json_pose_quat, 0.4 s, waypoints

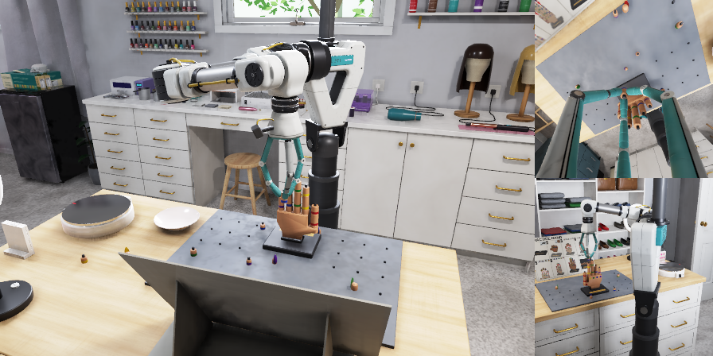R 436 -407 204, 1 -1 -100, -97 25 -1, 10, tips 0 -10 199, 10 6 199, -11 6 199. Base. Camera 1187 -799 611, -83 39 -40, 42 91 -1
{"arm": {"position": [0.436, -0.407, 0.204], "rotation": [0.003, -0.612, 0.791, -0.006], "gripper": 0.010, "thumb": [0.000, -0.010, 0.199], "index": [0.010, 0.006, 0.199], "middle": [-0.011, 0.006, 0.199]}, "base": [0.000, 0.000, 0.000]}

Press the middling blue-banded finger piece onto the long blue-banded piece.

{"arm": {"position": [0.370, -0.359, 0.215], "rotation": [0.001, -0.613, 0.790, 0.000], "gripper": 0.000, "thumb": [0.000, -0.001, 0.195], "index": [-0.002, -0.002, 0.194], "middle": [0.002, -0.001, 0.194]}}
